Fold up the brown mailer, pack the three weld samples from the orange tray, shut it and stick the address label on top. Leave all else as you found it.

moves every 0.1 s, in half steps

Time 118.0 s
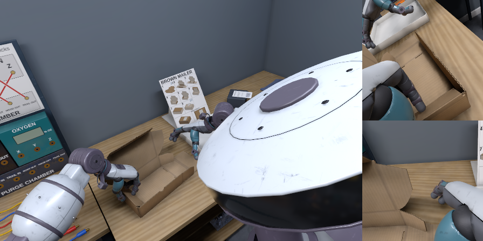C535 R483679443453576455445514582119t521457631i530660631m506660632e630663409 L428691395489599490427486433013t521465653i523418655m508446593e378648280

R500500500
Li500501500
hold
Li500502500
Rt500500501i499499502m500499500
Rt500505506i497492508m500476508
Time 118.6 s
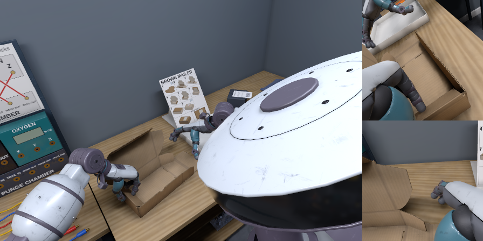C535 R483679443453576455445514582119t521456631i530660631m506660632e630663409 L428691395489599490427486433013t521465653i523419655m508446593e378648280

Rt501514514i494484515m500431502
Rt500523517i493478517m501408480
Rt500524514i495480513m503426456
Rt501516508i498484508m501463460 Li500502499
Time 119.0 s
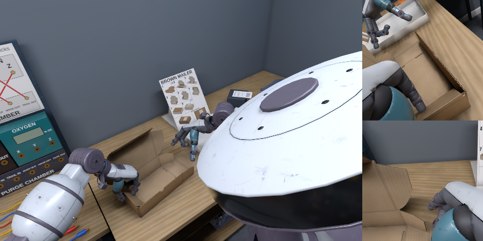C535 R483679443453576455445514582104t521478648i523638649m507566616e630663409 L428691395489599490427486433013t521465653i523419655m508446593e378648280

hold
Rt500503501m501497493 Lt500499499
Rm501499497
R498500500504496500500t499504501i499497501
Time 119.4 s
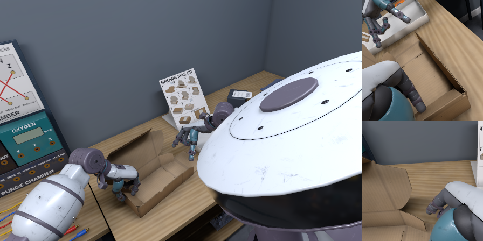C535 R483679443453576455445514582085t522486652i522628653m509554593e630663409 L428691395489599490427486433013t521466653i523419655m508446593e378648280

R498498498508490498500t499507502i499494502
R496494496512482495500t500510501i500492501 Lt501498500
R494492496516474495500t500511501i500490501 Li500501500
R492492496518470495500t500510500i500490500
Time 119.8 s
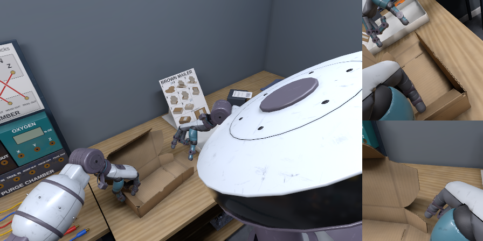C535 R482678443461582457434508574067t521498654i522617655m509554593e628662411 L428691395489599490427486433013t522466653i523419655m508446593e378648280

R494492494520470493500t500510500i500490500 Lt500497500
R494492494520470493500t500510500i500490500
R494492494520468493500t500503500i500497500
R494492494520468493500t501515500i501486500m500500497
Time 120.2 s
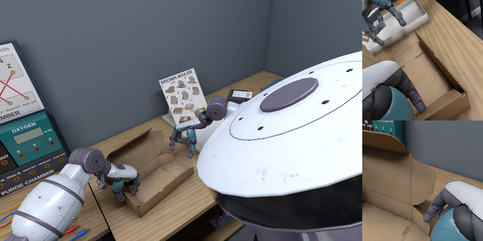C535 R482677442475589463419502558053t521508654i522607655m509554593e624660414 L428691395489599490427485433012t521465653i523419655m508446593e378648280

R494490494520468493500t500500499i500499500m499500500
R494492492518470493500t500498500m500500501
R494492492518470493500t499496500i499505500m500500502
R494492492520468493500
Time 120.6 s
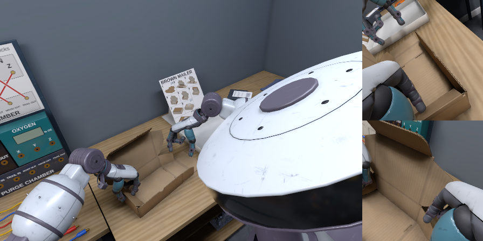C535 R481676440485594470409499542051t522509654i522605655m509554593e619658417 L428691395489599490427485433012t521465653i523419655m508446593e378648280

R494492492520468493500 Li500501500
R479498481522470493500
R454504461524474493500
R434514440526476495500
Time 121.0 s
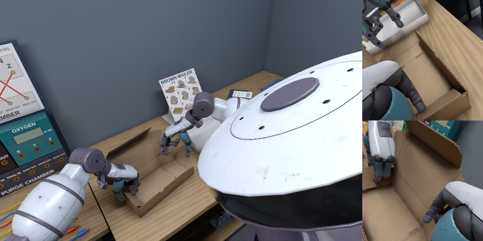C535 R475676435496599486402499519049t521510654i521606655m509554593e611658421 L429691395489599490427485433012t521465653i523419655m508446593e378648280

R426522432526480495500
R434544440522486497500
R451574457514492497500
R472582474506498500500e485534485
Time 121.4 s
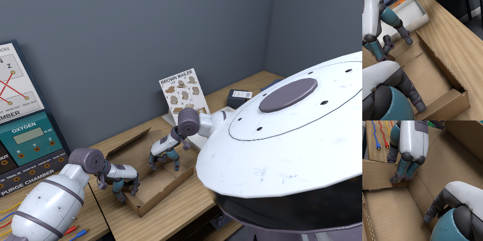C535 R464685425500600499400500510049t521510654i521606655m509554593e599664421 L428691395489599490427486433012t521465653i523419655m508446593e378648280

R489564489
R498544498502500502500
R500538500
R500536500
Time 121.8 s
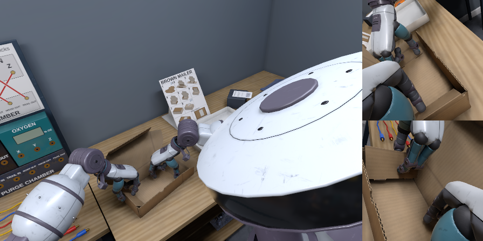C535 R462697424499600500400499510049t521510654i521606655m509554593e599668418 L428691395489599490427486433012t521465653i523419655m508446593e378648280

R500536500
R502532500
R504538500
R502540500i501501500
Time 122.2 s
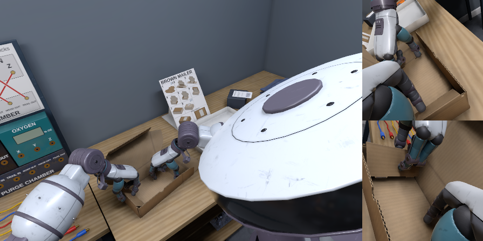C535 R462698423498600501400498510049t520510653i521605655m509554593e600669417 L429691394489599491427486433012t521464653i523419655m508446593e378648280

Rt501500500 Li500502499
Ri501501500
Rt502501500
R504540502i501501500 Li500502500
L500502500502498496500t500503499i499498500
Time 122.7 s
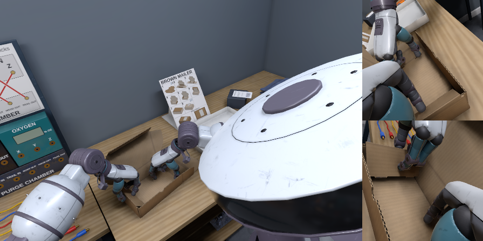C535 R462699424498600501400498510050t521510653i521605654m509554593e599669417 L429691395489599491427486433012t521465653i523419655m508446593e378648280

Rt502502500i501501500 L502504492506494492500t501507500i499493500
Ri501501500 L499504488509494489500t500512499i498489499
R502540500 L491504488509496489500t500509500i498489499
Rt502502501 L488506493510498491500t500505500i499492499
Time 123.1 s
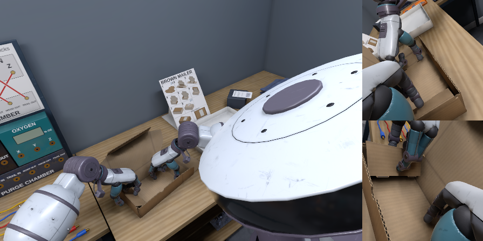C535 R462699424498600501400498510050t521510652i521606654m509554593e600669417 L429691392496600496429494430027t521475653i522408654m508446593e378650273

L486506495508500492500i499496500
L488506497506500494500
L488506497
Rt502503501 L490508497i500503501
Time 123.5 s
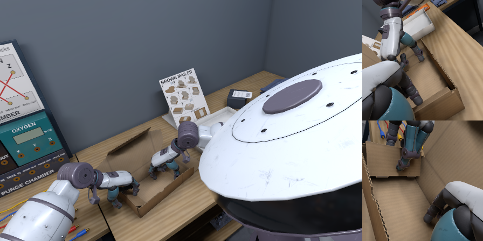C535 R462699424499600501400499510050t521510653i521606654m509554593e599669417 L427692390500600501429500430032t521476653i521402654m508446593e377651268

Ri501500501 L490508499i500505501
L492512500t500499500i500507500
L494514502i501508500
L494518504i501509499
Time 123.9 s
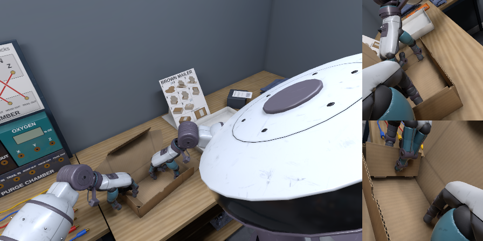C535 R462699424499600501400499510049t521510653i521606654m509554593e599669417 L427693390500600501429501430030t521475653i521403655m508446593e377651266

L494522504i501509499
L494526502i501509499m501499501
L494530502i501509499
L492532500i501509500
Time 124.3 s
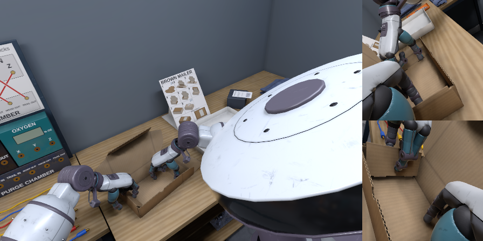C535 R462699424499600501400499510049t521511653i521606655m509554593e599669417 L427694390500600502429501430029t521475653i522407654m509446589e378652266

Rt503502501 L492534500
Lm499499505
Ri502499501 Lm499500507
Rt503501500 L490534499
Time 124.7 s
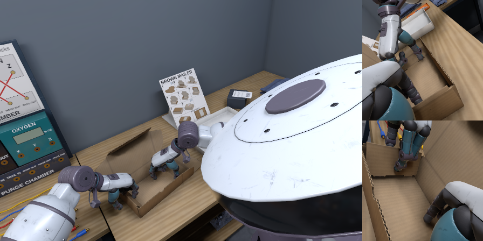C535 R462698424499600501400499510049t521511654i521606655m509554593e599669418 L427694390500600503429502430028t521475653i522409655m509446588e378652266

Rt502500500i501499501 Lm500500508
Rt501504500i501495500m500500499 Lm500499507
Rt501509500i501490500m500499496 Lm500499508
Rt501511499i501487499
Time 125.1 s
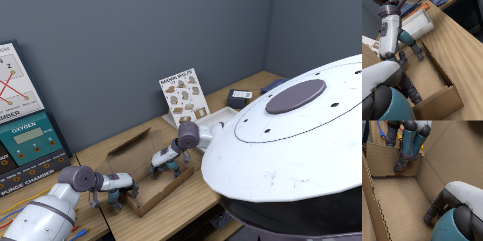C535 R462699423499600501400499510048t521511653i521606655m509554591e599669417 L427694390500600503429502430028t521475653i522409655m509446589e378652266

Rt501510500i501489500m500500496 L492532500t500497500i500503499m499500506
Rt501507500i501492500m500500496 L492526500t500496501i500502500m499500504
Rt501506500i501494500m500500496 L494522500t500496500i500501500
Rt501504500i501496500m500500496 L494520502t500496500i500501500m500500504
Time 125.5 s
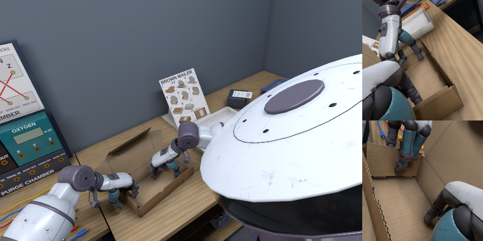C535 R462699423499600501400498510049t520510653i520605654m509554586e599670417 L427694390499600502429501430025t522471653i522408655m508445589e378652266

Rt501504500i501497500m500501497 L494518502t500495500i500501500
Rt501503501m500501500 L496514502
Ri501498501m500500502 L496514504t499496500
Rt501502501i501499501m500500504 L496512504t499496500
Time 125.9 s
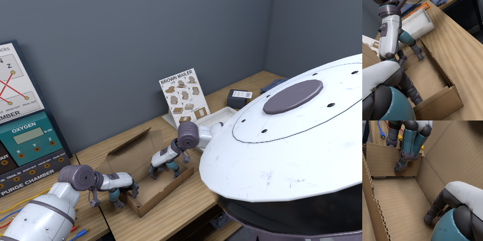C535 R462699423499600501400499510049t520510653i520605654m509554585e599670417 L427694390500600502429501430020t521466653i521407655m508446590e378652267

L496510504t500496500
Rm500500503 L498510506t500496500
L498508506t500496500
Rm500500502 L498508506t500496500
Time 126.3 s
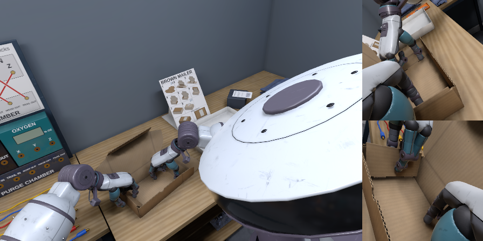C535 R462699423498600501400498510049t520510653i520604655m509554589e599670417 L428694390500600501429501430015t521462653i522407655m508446591e378652267

Rt501502500m500500502 L498506506t500496500
Ri501500500 Lt500496500
Lt500496500
Lt500496500
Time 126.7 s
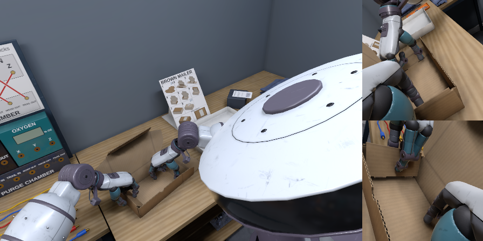C535 R462699423498600501400498510050t520509653i521605654m509554590e599670417 L428693391500600501429501430010t522457653i522407655m508446592e378652267

Lt500496500
Rm500500501 Lt500496500
Lt500496500
Lt500496500
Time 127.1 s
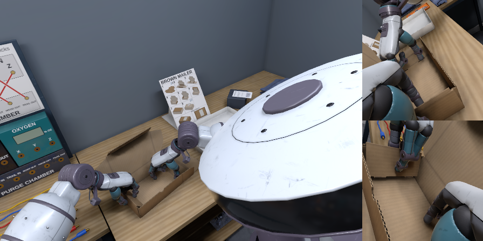C535 R462699423498600501400498510050t520509653i521605654m509554591e599669417 L428693391500600501429501430006t522453653i522407655m508446592e378652268

Lt500496500
Lt500495498i501508499
Li501509499m500500499
Lt500492497i501511498m500500497
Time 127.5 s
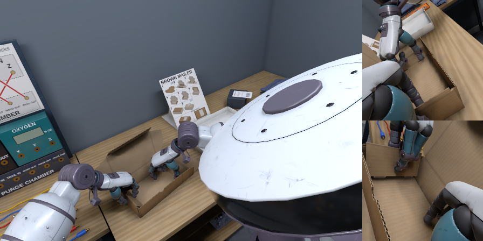C535 R462699423498600501400498510050t520509653i521605654m509554591e599669417 L428693391500600501429500430004t522451653i522409655m508446592e378652268

Lt501491497i502511498m500500497
Lt501490497m500500497
Lt501490497i502511499
L498504504t501489496i501512498m500500498
